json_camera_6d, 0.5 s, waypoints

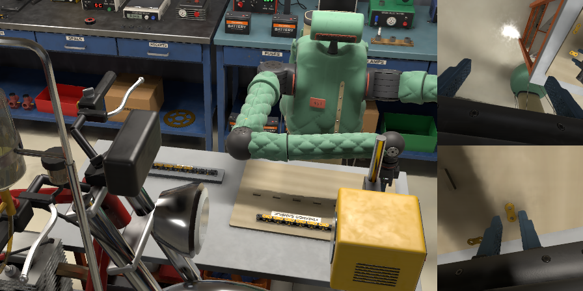R 573 162 1923, 2 80 61, 23 -59 77, 25. L 821 -9 1757, 1 80 61, -99 -7 11, 110. Base. Camera 1342, -1 -80 -60
{"right": {"position": [0.573, 0.162, 1.923], "rotation": [-0.972, -0.129, 0.195, 0.233, -0.591, 0.772], "gripper": 0.025}, "left": {"position": [0.821, -0.009, 1.757], "rotation": [-0.125, 0.602, -0.788, -0.992, -0.068, 0.105], "gripper": 0.110}, "base": [0.000, 0.000, 0.000]}

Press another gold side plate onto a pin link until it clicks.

{"right": {"position": [0.575, 0.163, 1.925], "rotation": [-0.970, -0.136, 0.200, 0.241, -0.585, 0.774], "gripper": 0.025}, "left": {"position": [0.821, -0.010, 1.757], "rotation": [-0.125, 0.602, -0.789, -0.992, -0.067, 0.106], "gripper": 0.110}, "base": [0.000, 0.000, 0.001]}
